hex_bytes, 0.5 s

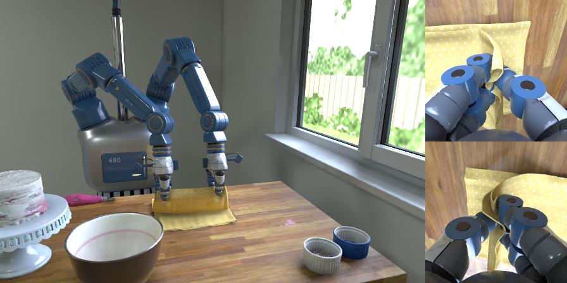R -150 377 880, 5 98 -20, -26 21 94, 0, tips 0 -7 117, 17 8 120, -15 10 121. L 19 377 924, 6 98 -20, 25 -21 -95, 0, tips 0 7 117, 16 -9 120, -16 -9 120. Camera 469, 0 23 97, 100 -1 0

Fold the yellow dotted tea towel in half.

80F72A9EF800800800FFF8008008008008008008008008008008E89F4800800800FEC800800800800800800800800800
